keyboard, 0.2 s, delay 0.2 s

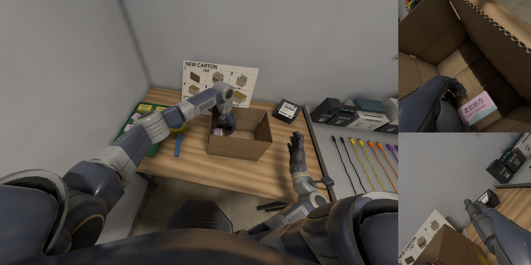R 347 503 284, -64 0 77, 77 0 64, 29, tips 55 104 75, 26 143 96, 5 153 102, -18 145 97, -40 123 85. L 116 581 405, -38 92 3, -91 -38 14, 70, tips 15 -8 124, 21 -92 125, 3 -94 126, -13 -86 122, -28 -88 109. Base. Head 3 56. Camera 1435, 0 83 56, 100 0 0

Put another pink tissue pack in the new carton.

R> x1 L> d3 r51 x8
